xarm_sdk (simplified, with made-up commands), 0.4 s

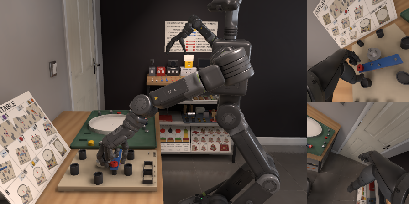R 304 -329 354, 0 0 -100, 100 0 0, 96, tips 15 -12 123, 21 106 124, 4 106 125, -13 107 122, -28 104 102. L 359 618 72, 0 -1 -100, -87 -49 0, 40, tips 15 -19 124, 23 -74 125, 6 -74 125, -10 -41 66, -21 -39 59. Base. Camera 40 1368 524, 23 -93 -28, -97 -24 1
right.set_servo_cartesian([304.4, -329.0, 353.6, 179.8, 0.1, 90.1])
right.set_gripper_position(850)
right.move_thumb(15.0, -12.0, 123.1)
right.move_index(21.1, 105.6, 124.2)
right.move_middle(4.0, 106.2, 125.3)
right.move_ring(-12.5, 106.7, 121.6)
right.move_little(-28.2, 104.4, 102.2)
left.set_servo_cartesian([359.1, 617.6, 72.3, 179.8, -0.3, -60.5])
left.set_gripper_position(357)
left.move_thumb(14.6, -19.0, 124.4)
left.move_index(23.4, -74.4, 125.4)
left.move_middle(6.2, -74.3, 125.1)
left.move_ring(-9.7, -40.7, 66.0)
left.move_little(-20.8, -39.4, 59.4)
base.move(0.0, 0.0, 0.0)

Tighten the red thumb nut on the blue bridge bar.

right.set_servo_cartesian([304.3, -328.8, 353.6, 179.8, 0.1, 90.0])
left.set_servo_cartesian([360.1, 618.3, 73.0, 180.2, -0.1, -30.8])
left.set_gripper_position(359)
left.move_thumb(14.6, -19.1, 124.4)
left.move_middle(6.1, -74.1, 125.1)
left.move_ring(-9.8, -40.9, 65.6)
left.move_little(-20.6, -39.4, 59.5)
